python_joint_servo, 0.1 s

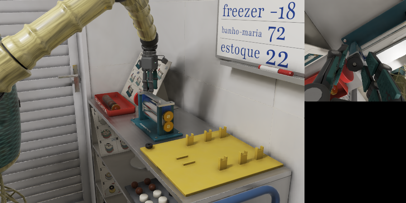R joints 126 7 44 86 135 61 104, 798 53 176, 0 -1 -100, -80 -60 1, 37. Torso joints 695. Base. Camera 89 -1170 546, 48 82 -30, 86 -51 -2
arm.servo_j([2.202, 0.130, 0.767, 1.501, 2.354, 1.072, 1.813])
arm.gripper.move(0.037)
torso.move(0.695)
base.move(0.000, 0.000, 0.000)

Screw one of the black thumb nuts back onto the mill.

arm.servo_j([2.154, 0.175, 0.851, 1.503, 2.254, 1.121, 1.391])
